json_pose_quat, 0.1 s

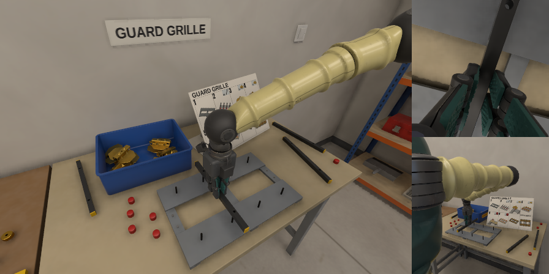R 585 326 76, 0 0 -100, 29 -96 0, 15. Base. Camera 214 452 555, 79 -19 -58, -22 -98 1
{"arm": {"position": [0.585, 0.326, 0.076], "rotation": [0.001, 0.989, 0.147, 0.001], "gripper": 0.015}, "base": [0.000, 0.000, 0.000]}

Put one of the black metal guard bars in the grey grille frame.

{"arm": {"position": [0.585, 0.326, 0.073], "rotation": [0.001, 0.989, 0.151, 0.001], "gripper": 0.000}}
